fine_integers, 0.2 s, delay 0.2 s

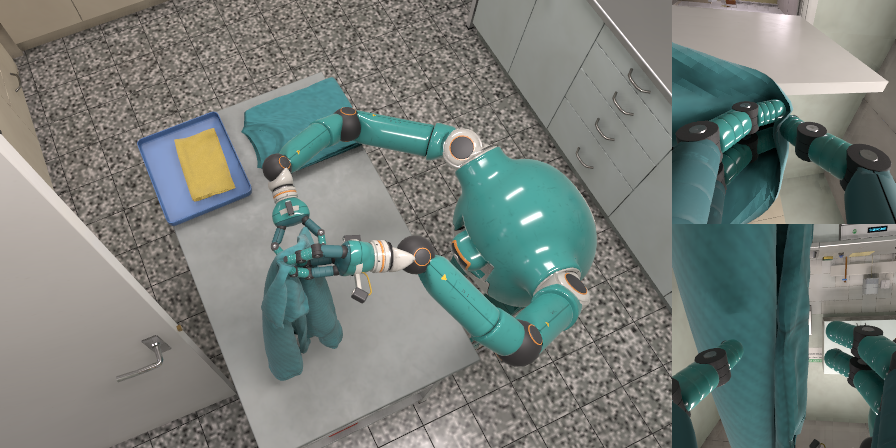R 585 -102 387, 14 97 -18, -99 14 0, 61, tips 0 -39 145, 12 38 146, -12 38 146. L 645 28 755, 93 -28 24, -23 7 97, 0, tips 0 4 142, 12 -7 145, -12 -8 145. Base. Camera 731 415 1794, -16 -37 -92, -90 43 -1
58525,-10220,38696,-12240,14119,10233,6081,0,-3943,14524,1151,3849,14648,-1151,3848,14625,64511,2785,75486,11317,8361,10711,0,0,442,14228,1152,-731,14501,-1152,-805,14544,0,0,0

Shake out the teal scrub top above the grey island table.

58518,-10242,38685,-12236,14124,10229,6118,0,-3975,14527,1151,3856,14641,-1152,3886,14628,64493,2775,75527,11306,8359,10713,0,0,-1017,13391,1151,634,13867,-1152,666,13898,-7,9,1
